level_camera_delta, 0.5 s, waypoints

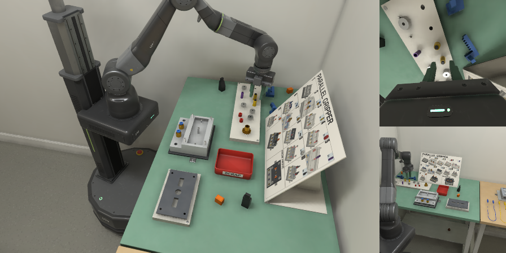R 290 703 957, 0 100 0, 89 0 -46, 33. Base. Camera 774, 0 68 73, 100 1 0

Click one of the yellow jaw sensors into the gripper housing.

R499534497500500500500 B500500500
